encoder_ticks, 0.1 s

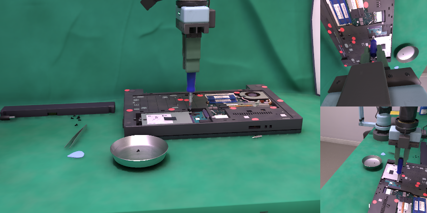R joints -21 41 101 0 90 17, 476 179 138, 0 0 -100, 6 -100 0, 19. Camera 350 -612 337, 7 94 -34, 100 -8 -2
1813,2512,3197,2047,3073,2244,19

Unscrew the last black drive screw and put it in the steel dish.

1814,2511,3197,2047,3074,2606,10
